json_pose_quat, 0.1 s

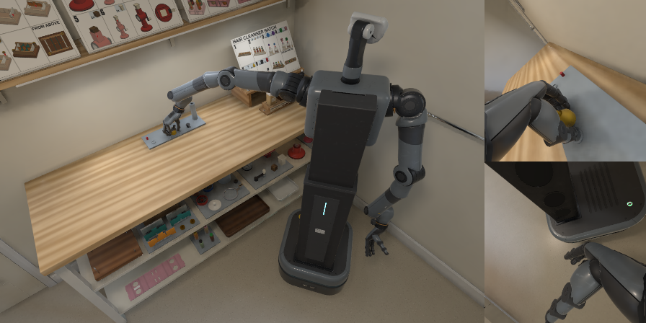R -119 -298 467, -80 -39 -46, 23 52 -82, 96, tips 17 -13 122, 29 106 123, 6 107 125, -18 107 121. L 85 892 887, 0 0 -100, 75 -66 0, 38, tips 17 -19 123, 26 -73 125, 6 -74 124, -13 -40 66. Base. Camera -986 27 1896, 65 28 -70, 32 -94 -8
{"right": {"position": [-0.119, -0.298, 0.467], "rotation": [0.353, -0.309, -0.798, 0.378], "gripper": 0.096, "thumb": [0.017, -0.013, 0.122], "index": [0.029, 0.106, 0.123], "middle": [0.006, 0.107, 0.125], "ring": [-0.018, 0.107, 0.121]}, "left": {"position": [0.085, 0.892, 0.887], "rotation": [0.002, 0.911, 0.412, 0.000], "gripper": 0.038, "thumb": [0.017, -0.019, 0.123], "index": [0.026, -0.073, 0.125], "middle": [0.006, -0.074, 0.124], "ring": [-0.013, -0.040, 0.066]}, "base": [0.000, 0.000, 0.000]}

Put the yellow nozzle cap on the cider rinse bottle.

{"right": {"position": [-0.119, -0.299, 0.467]}, "left": {"position": [0.086, 0.892, 0.887], "gripper": 0.026, "thumb": [0.017, -0.026, 0.123], "index": [0.025, -0.068, 0.125], "middle": [0.006, -0.069, 0.124]}}
